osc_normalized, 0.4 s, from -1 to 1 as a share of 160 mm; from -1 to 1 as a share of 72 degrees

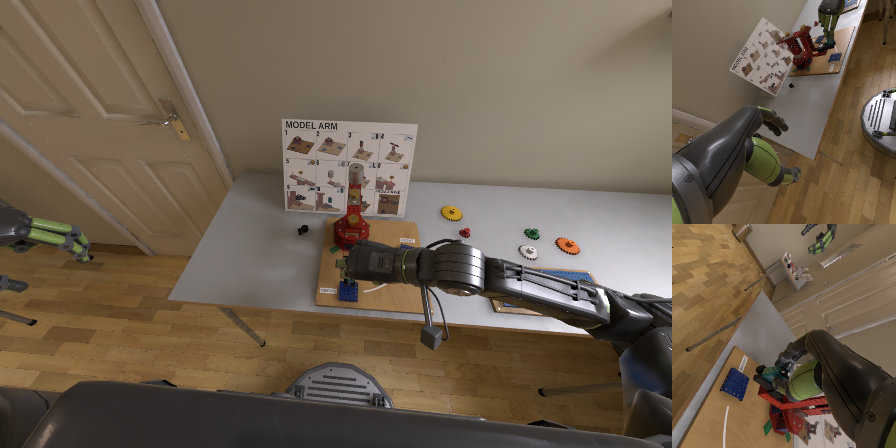R 333 -13 941, 37 23 -90, 3 97 25, 12, tips 15 31 124, 23 58 126, 6 59 125, -10 42 56, -22 42 51. L 227 468 1080, 0 -1 -100, -76 65 0, 61, tips 15 -9 125, 24 -85 125, 7 -84 125, -10 -40 66, -22 -40 59. Base. Head 5 50. Camera 96 8 1395, 64 5 -77, 8 -100 0

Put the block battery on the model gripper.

[0.024, 0.041, -0.030, -0.112, 0.074, 0.000, 1.00, 0.009, -0.002, 0.003, 0.000, -0.005, -0.006, 0.000, 0.000, 0.000, 0.003, 0.007, -0.004, 0.000, 0.000, 0.000, 0.001, 0.002, -0.001, 0.000, 0.000, 0.000, -0.27, 0.000, 0.000, 0.000, 0.000, 0.000, 0.000, 0.000, 0.000, 0.000, 0.000, 0.000, 0.000, 0.000, 0.000, 0.000, 0.000, 0.000, 0.000, 0.000, 0.000]
